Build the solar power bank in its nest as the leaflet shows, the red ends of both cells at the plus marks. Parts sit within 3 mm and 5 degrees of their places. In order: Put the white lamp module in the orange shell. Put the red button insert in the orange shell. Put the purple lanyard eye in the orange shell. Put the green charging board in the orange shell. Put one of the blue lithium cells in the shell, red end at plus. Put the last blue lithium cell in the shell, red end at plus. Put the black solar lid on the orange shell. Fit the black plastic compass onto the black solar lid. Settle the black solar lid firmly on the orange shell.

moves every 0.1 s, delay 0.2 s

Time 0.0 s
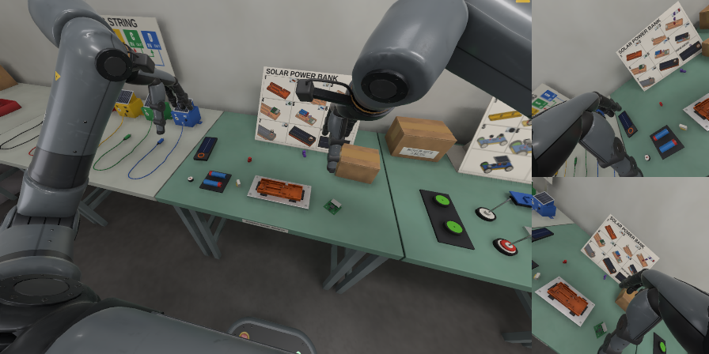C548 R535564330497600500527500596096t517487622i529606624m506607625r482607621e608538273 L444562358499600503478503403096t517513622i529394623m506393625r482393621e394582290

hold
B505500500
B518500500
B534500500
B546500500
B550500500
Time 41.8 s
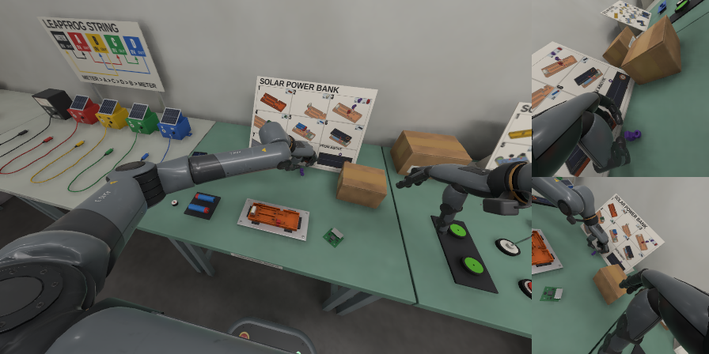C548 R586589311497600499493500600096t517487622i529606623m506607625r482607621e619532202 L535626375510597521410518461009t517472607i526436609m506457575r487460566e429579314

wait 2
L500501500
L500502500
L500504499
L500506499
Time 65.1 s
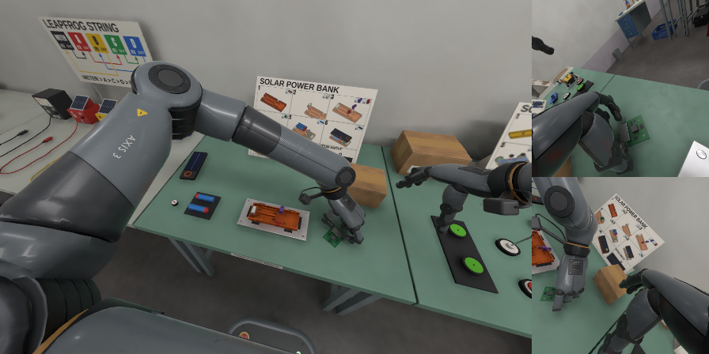C548 R586588311497600499493500600096t517487622i529606623m506607625r482607621e619532202 L550630310504600499422503562021t517479607i526428608m506456574r487460566e460536321

L500502500
hold
L500502499
L500502500
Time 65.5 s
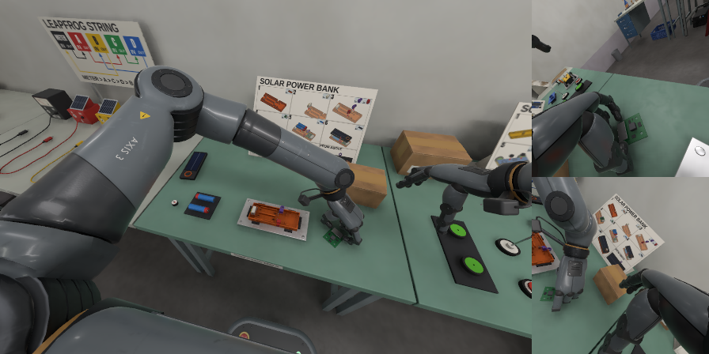C548 R586588311497600499493500600096t517487622i529606623m506607625r482607621e619532202 L550632310504600499422503563022t517480608i526428609m506456575r487460567e460537321

L500502500
L500502500
Li500499500
L500500500i500499500
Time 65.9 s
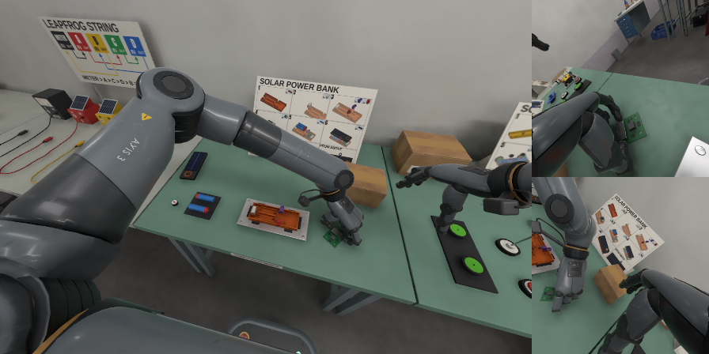C548 R586588311497600499493500600096t517487622i529606623m506607625r482607621e619532202 L550632310504600499422503563022t517480608i526428609m506456575r487460567e460538321

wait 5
L499500500t500496500i500503500
Lt500495500i500505500
hold
Lt500500499i500501499
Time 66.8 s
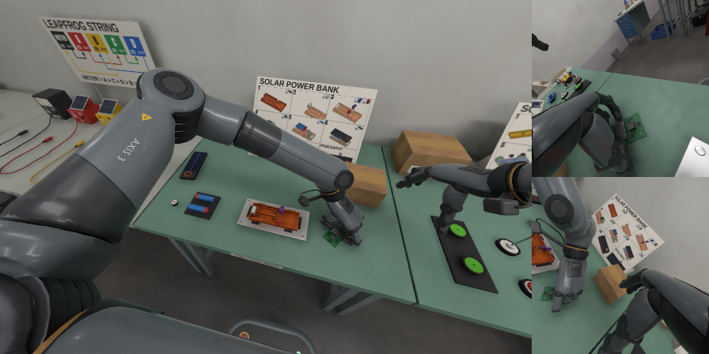C548 R586588311497600499493500600096t517487622i529606623m506607625r482607621e619532202 L550632310504600499422503563020t517478608i526428609m506456575r487460567e460538321

Lt501498499i500504498m500500498r500500499
Lt501495498i500506497m500500497r500500497
Lt500494499i499506498m500500497
L500501499t500494499i500505499m500500497r500500497
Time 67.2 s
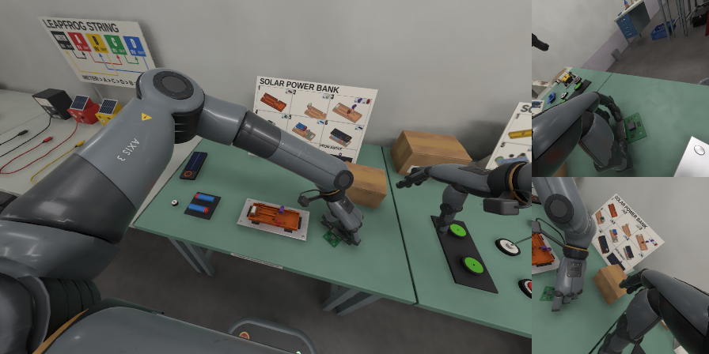C548 R586588311497600499493500600096t517487622i529606623m506607625r482607621e619532202 L550632310504600499422503563017t518477607i526431608m506456574r487460566e460538321

Lm500500497r500500497
Lt501494499i500506499m500500497r500500497
L500501500m500500497r500500497
Lm500500497r500500497
